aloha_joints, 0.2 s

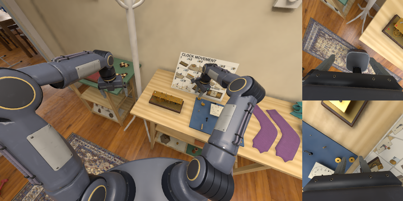R joints 28 54 16 54 -34 69 -108, 592 -433 83, -1 0 -100, 99 17 0, 40. L joints -16 29 -1 85 -20 72 23, 496 142 250, 0 0 -100, 0 -100 0, 110. Torso joints 505. Base. Camera 50 -11 736, 62 -7 -78, -11 -99 0
[-0.281, 0.513, -0.010, 1.492, -0.350, 1.251, 0.401, 1.00, 0.496, 0.944, 0.282, 0.951, -0.600, 1.207, -1.880, 0.36, 0.505, 0.000, 0.000, 0.000]

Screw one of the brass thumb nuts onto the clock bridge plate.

[-0.280, 0.512, -0.011, 1.493, -0.350, 1.251, 0.401, 1.00, 0.545, 1.002, 0.290, 0.889, -0.611, 1.186, -2.004, 0.36, 0.505, 0.000, 0.000, 0.000]
